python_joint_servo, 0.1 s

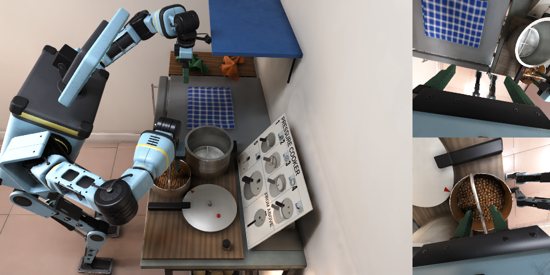R joints 134 39 -95 111 -77 90 -18, 461 -154 981, 0 1 -100, -100 0 0, 40. L joints 150 29 -87 78 -66 112 -125, 513 172 1191, 0 0 -100, 0 -100 0, 110. Torso joints 381. Base. Camera 528 -940 1954, 5 70 -71, 100 -2 5
right.servo_j([2.341, 0.680, -1.659, 1.944, -1.348, 1.566, -0.319])
right.gripper.move(0.040)
left.servo_j([2.614, 0.502, -1.514, 1.365, -1.147, 1.962, -2.178])
left.gripper.move(0.110)
torso.move(0.381)
base.move(0.000, 0.000, 0.000)

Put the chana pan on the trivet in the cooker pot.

right.servo_j([2.342, 0.674, -1.660, 1.938, -1.345, 1.573, -0.319])
right.gripper.move(0.000)
